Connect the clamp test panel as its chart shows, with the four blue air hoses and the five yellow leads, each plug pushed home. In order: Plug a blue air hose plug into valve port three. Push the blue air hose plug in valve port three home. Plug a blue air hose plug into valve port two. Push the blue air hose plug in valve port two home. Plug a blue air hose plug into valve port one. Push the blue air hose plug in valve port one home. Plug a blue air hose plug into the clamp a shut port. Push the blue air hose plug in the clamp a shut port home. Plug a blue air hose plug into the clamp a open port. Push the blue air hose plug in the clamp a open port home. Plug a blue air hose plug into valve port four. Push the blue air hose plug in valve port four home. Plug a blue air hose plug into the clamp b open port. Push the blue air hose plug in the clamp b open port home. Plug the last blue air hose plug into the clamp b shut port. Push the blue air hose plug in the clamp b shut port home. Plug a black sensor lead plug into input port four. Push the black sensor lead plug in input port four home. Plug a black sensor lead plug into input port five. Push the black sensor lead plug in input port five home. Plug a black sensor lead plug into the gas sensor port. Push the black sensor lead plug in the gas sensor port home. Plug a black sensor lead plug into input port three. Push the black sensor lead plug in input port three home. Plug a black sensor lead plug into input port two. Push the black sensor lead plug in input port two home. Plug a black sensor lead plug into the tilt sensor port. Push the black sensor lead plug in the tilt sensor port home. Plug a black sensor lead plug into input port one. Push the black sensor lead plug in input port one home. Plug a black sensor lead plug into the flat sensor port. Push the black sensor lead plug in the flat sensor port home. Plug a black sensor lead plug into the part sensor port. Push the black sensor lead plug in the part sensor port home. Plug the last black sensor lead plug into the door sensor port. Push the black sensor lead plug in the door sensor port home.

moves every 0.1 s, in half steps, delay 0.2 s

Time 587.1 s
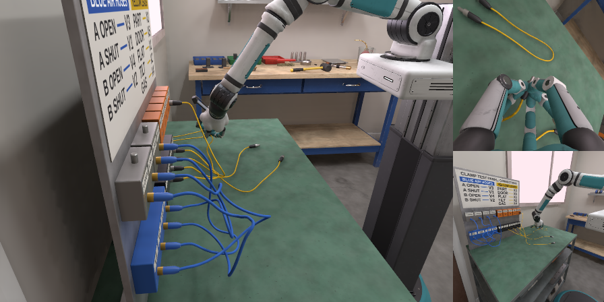C527 R487618514477574563597521510008t500488642i507497640m505508641r495514643l489491643e566492484

Rt500511493i486505490m491487489r509480486l520512485
Rt500512492i485506489m490486488r510479485l521513484
Rt500513492i484506488m490485487r510478484l521513483
Rt500513491i483506487m489484486r511477483l522513482
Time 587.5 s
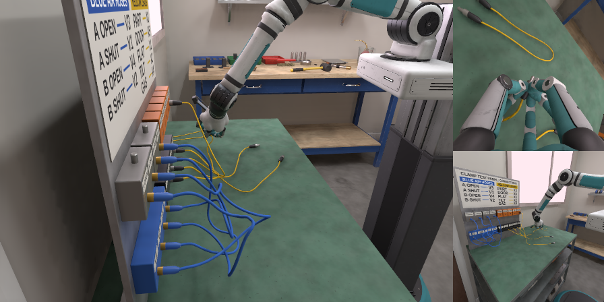C527 R487618514477574563597521510007t500489642i507497640m505507641r496514643l489491643e566492484

Rt500514491i482506487m489483486r511476482l523514482
Ri482506486m489483485l524514481
Rt500510494i486505491m491487490r509480486l519512486
Rt500507496i491503494m494491493r505484490l514510490
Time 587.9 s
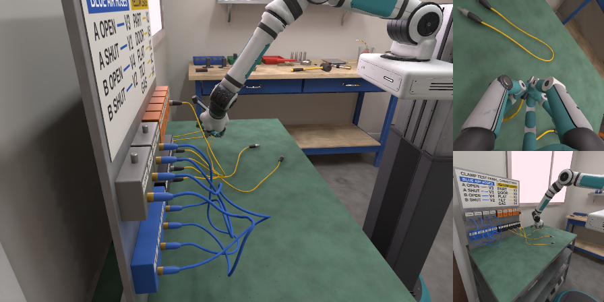C527 R487618514477574563597521510006t500490642i506497640m504507641r496514643l489491643e566492484

Rt500503498i496502498m498495497r502489494l509508494
Rt500502499i498501499m499497499r501490496l507508495
Rt500503498i497502498m498496498r502489495l508508494
Rt500505498i495503497m497494497r503487494l510509494
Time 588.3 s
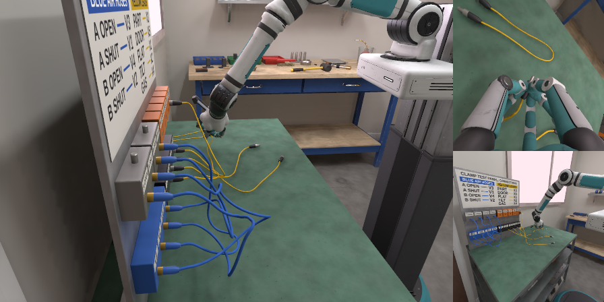C527 R487618514477574563597521510008t500489643i507497641m505508641r495514644l489491644e566492484

Rt500506496i493503495m496493495r504486492l512509492
Rt500507496i492503494m495492494r505485491l513509491
Rt500508496i491504494m494491494r506484491l514510490
Rt500509495i490504494m494490493r506483490l515510489
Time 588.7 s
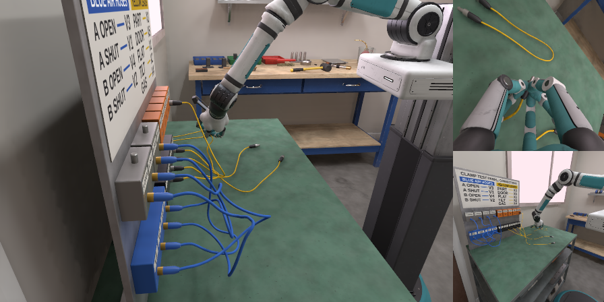C527 R487618514477574563597521510009t500488644i508497642m505508642r495515645l488491645e566492484

Ri489504493m493490493r507482489l516511489
Rt500510494i488505492m493489491r508481488l517511488
Rt500511493i487505491m492488490r508481487l518511487
Ri486505490m491487490r509480486l519512486
